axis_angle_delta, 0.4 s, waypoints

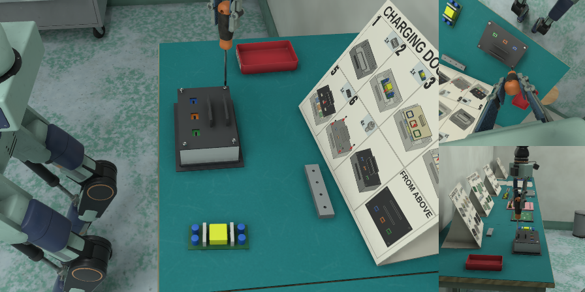R 512 45 244, 0 -1 -100, -75 67 0, 31. Base. Camera 435 -707 687, 6 67 -74, 100 -8 0

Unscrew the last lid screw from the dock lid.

position: -0.1 0.1 -0.1; rotation: 0.03 -0.07 -1.00 2.1; gripper: 0.0
base: 0.0 0.0 0.0
